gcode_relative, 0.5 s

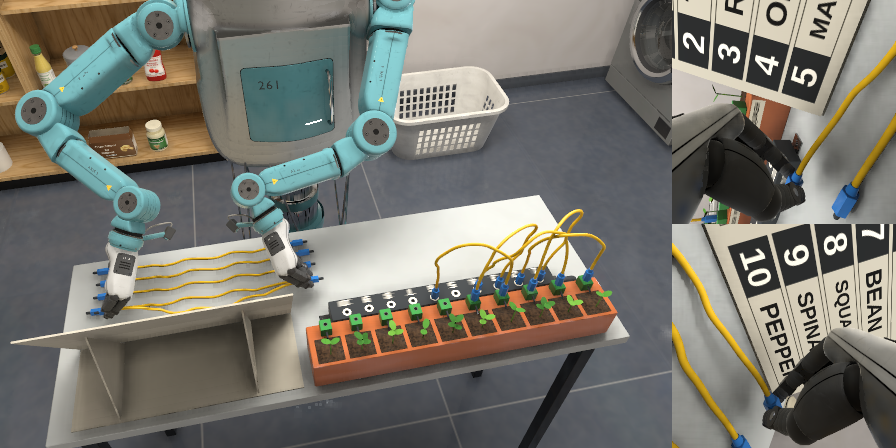R 458 -431 47, 3 -56 -83, 100 0 4, 2, tips 14 34 124, 16 58 126, 7 45 63. L 467 -28 47, 4 56 -83, -100 2 -4, 2, tips 13 -35 124, 16 -58 126, 7 -44 63. Base. Camera 1203 -108 987, -68 13 -72, 20 98 -1

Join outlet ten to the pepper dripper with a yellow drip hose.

T1 G91 G1 X4.3 Y77.7 Z30.5 A13.7 B-6.0 C-6.4 S0.0
T1 M100 (thumb) 0.0 -2.7 1.2
T1 M100 (index) -1.1 3.1 3.0
T2 G91 G1 X1.2 Y43.6 Z26.8 A-13.5 B-5.6 C7.8 S0.0
T2 M100 (thumb) 1.4 -9.0 -6.7
T2 M100 (index) 1.6 9.0 -6.9
T2 M100 (middle) 0.0 -1.1 -0.3
